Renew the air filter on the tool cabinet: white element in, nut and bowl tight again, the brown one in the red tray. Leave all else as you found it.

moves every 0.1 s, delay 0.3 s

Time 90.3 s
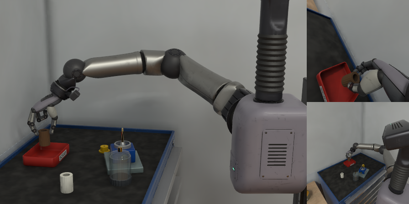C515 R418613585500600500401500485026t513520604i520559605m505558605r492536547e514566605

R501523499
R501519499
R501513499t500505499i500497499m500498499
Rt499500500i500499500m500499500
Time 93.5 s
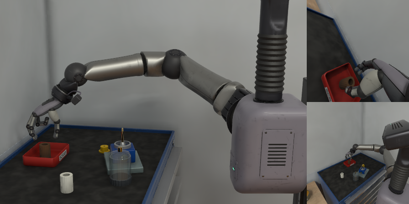C515 R421613579500600500401500484045t513511604i520568605m505568605r492534556e516564605

R532499431500498500500e497482486
R532500431e495481482
R532501431500498500500e492481478
R531504434e490482475
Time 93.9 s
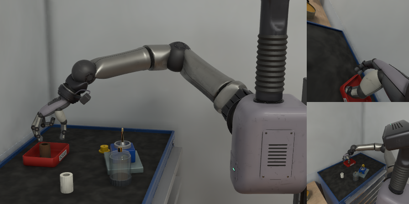C515 R429611561499600500402500482045t513510604i520568605m505568605r492534556e517560604

R525513447500498500500
R518521463
R510520480
hold
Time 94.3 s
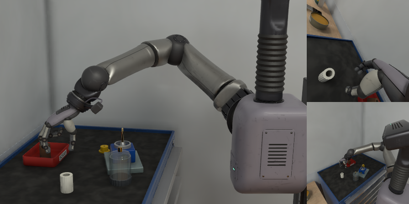C515 R439611540499600501402499481045t513510604i520568605m505568605r492534556e514554597

hold
hold
hold
R502508498t500501500
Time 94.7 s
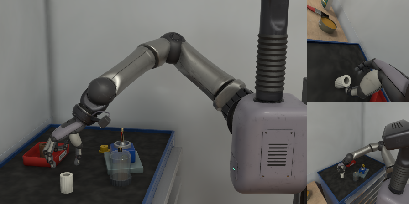C515 R443617531499600501402500479045t513510604i520568605m505568605r492534556e512553593

R502516498i500499500m500499500
R502523498
R501523499t500504500i500496500m500496500
R501517499500499500500t500512500i500488500m500488500
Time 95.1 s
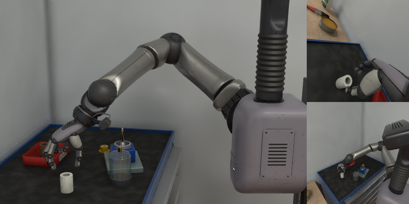C515 R443618531499600500402499479045t513511604i520568605m505568605r492534556e512553593

Rt500509499i500496500m500496499r500500499
Rt500501500i500498500m500498500r499500500
R501501499t500499500i500497500m500497500
Rt501514497i499490498m500491498r500500499
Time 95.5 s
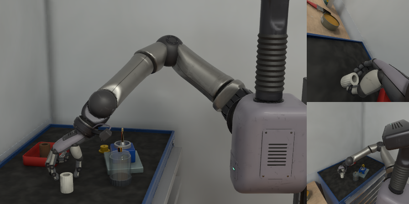C515 R443625531500600500402500479031t513517605i520561605m505561605r492534556e510555592

Rt502529490i498484496m500485495r501500497
Rt504536485i498482494m500484493
Rt504534485m500484493
Rt504534485i498481494m499482493r500500498
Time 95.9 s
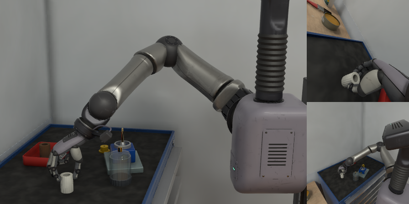C515 R443625531500600500402500478026t513520604i520558605m505558605r491534555e510555592

Rt504532486r500500498
R501496499t503527489i497485495m500486494r500500498
R501483499500501500500t502523492i497488496m501489496r500500498e504497502
R501466499t502521493i497489497m501491496r500500498e509492503
